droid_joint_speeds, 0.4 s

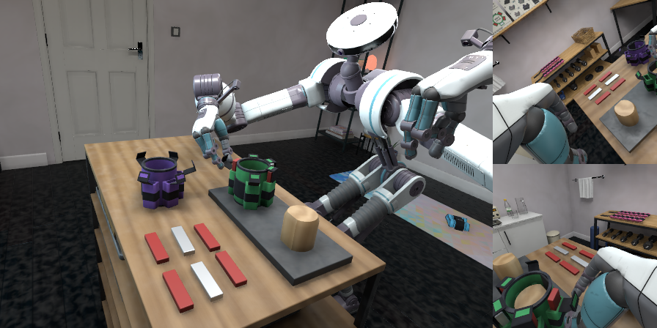R joints 102 11 -54 91 74 -71 36, 730 250 114, -38 43 -82, 75 66 0, 14, tips 21 34 153, 23 80 155, 9 56 80. L joints 28 76 59 105 84 -105 4, 499 671 304, 0 0 -100, -100 0 0, 19, tips 22 -31 153, 22 -86 155, 8 -54 93. Torso joints 280. Camera 980 1054 463, -34 -86 -39, -94 33 10

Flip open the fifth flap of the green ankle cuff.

[0.00, 0.00, 0.00, 0.00, 0.00, 0.00, 0.00, 0.80, 0.001, -0.018, 0.000, -0.003, 0.021, 0.000, 0.000, -0.005, 0.019, 0.00, 0.00, 0.00, 0.00, 0.00, 0.00, 0.00, 0.84, 0.000, 0.000, 0.000, 0.000, 0.000, 0.000, 0.000, 0.000, 0.000, 0.000]
